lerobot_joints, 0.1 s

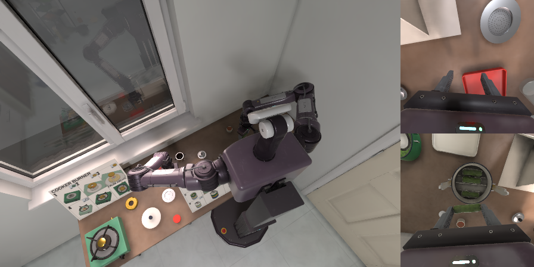R joints 84 39 -110 110 -69 -12 135, 394 -144 961, 0 0 -100, -41 91 0, 67. L joints 72 71 -121 95 -42 -9 106, 349 410 840, 0 0 -100, 9 100 0, 66. Torso joints 880. Base. Camera -168 274 2118, 51 -10 -85, -33 -94 -8
{"right_j1.pos": 84.2, "right_j2.pos": 39.4, "right_j3.pos": -110.1, "right_j4.pos": 110.1, "right_j5.pos": -68.7, "right_j6.pos": -12.2, "right_j7.pos": 135.1, "right_grip.pos": 61, "left_j1.pos": 72.5, "left_j2.pos": 70.8, "left_j3.pos": -121.4, "left_j4.pos": 94.6, "left_j5.pos": -42.3, "left_j6.pos": -9.0, "left_j7.pos": 106.2, "left_grip.pos": 60, "t1.pos": 879.7, "forward.pos": 0.0, "left.pos": 0.0, "turn_left.pos": 0.0}

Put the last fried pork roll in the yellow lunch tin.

{"right_j1.pos": 80.0, "right_j2.pos": 39.2, "right_j3.pos": -110.8, "right_j4.pos": 111.1, "right_j5.pos": -66.9, "right_j6.pos": -16.8, "right_j7.pos": 142.8, "right_grip.pos": 59, "left_j1.pos": 72.5, "left_j2.pos": 70.8, "left_j3.pos": -121.4, "left_j4.pos": 94.6, "left_j5.pos": -42.3, "left_j6.pos": -8.9, "left_j7.pos": 106.2, "left_grip.pos": 60, "t1.pos": 879.8, "forward.pos": -0.2, "left.pos": 0.0, "turn_left.pos": 0.0}
